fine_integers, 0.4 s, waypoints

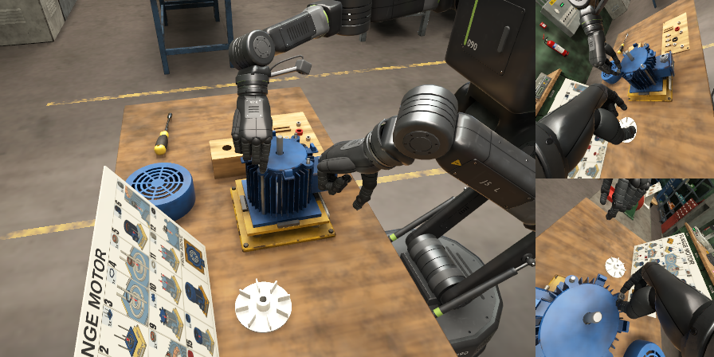R 605 109 201, 0 0 -100, 18 98 0, 5, tips 15 32 124, 16 60 126, 7 44 66, -10 41 59, -22 40 54. L 495 283 243, 0 0 -100, -57 82 0, 22, tips 15 -21 124, 15 -72 125, 6 -44 74, -10 -40 66, -21 -39 59. Base. Camera 720 756 702, -15 -76 -64, -98 20 -1
60546,10947,20083,2796,31288,-13,501,1514,3220,12410,1565,6002,12603,669,4440,6632,-998,4150,5891,-2163,4008,5360,49466,28318,24282,-9366,29955,-29,2207,1507,-2110,12446,1536,-7247,12520,637,-4386,7435,-966,-4011,6624,-2141,-3892,5941,0,0,0

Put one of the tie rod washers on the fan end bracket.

60548,10940,20087,2794,31288,-23,1090,1512,2903,12409,1471,6641,12588,663,4426,6688,-1013,4181,5946,-2163,4008,5460,49457,28306,24290,-9366,29954,-23,2194,1511,-2119,12447,1533,-7302,12523,634,-4395,7454,-972,-4044,6582,-2094,-3881,5945,-1,0,-1
